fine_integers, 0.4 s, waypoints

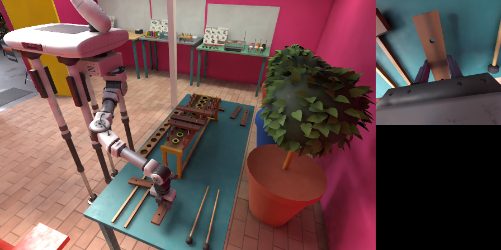R 730 -398 55, 1 0 -100, 100 -2 1, 41. Base. Camera 1028 -891 933, -28 77 -58, 93 36 1
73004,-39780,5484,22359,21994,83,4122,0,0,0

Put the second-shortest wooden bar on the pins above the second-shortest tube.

71760,-32771,20531,25019,18955,40,2823,-19,23,1
